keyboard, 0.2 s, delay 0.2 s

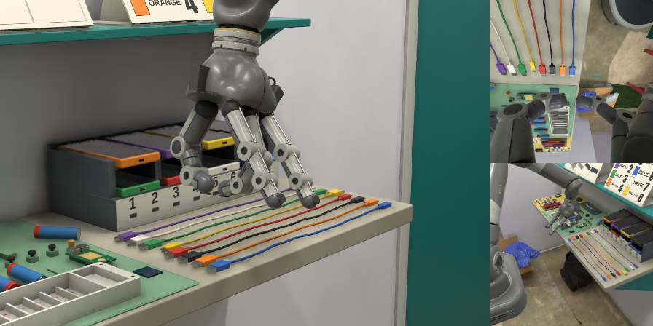R -39 251 959, -15 97 -20, 74 -3 -68, 14, tips 0 -20 158, 30 125 157, 0 17 160, -30 122 159. Camera 352, 0 22 98, 100 1 0

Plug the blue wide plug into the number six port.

> f19
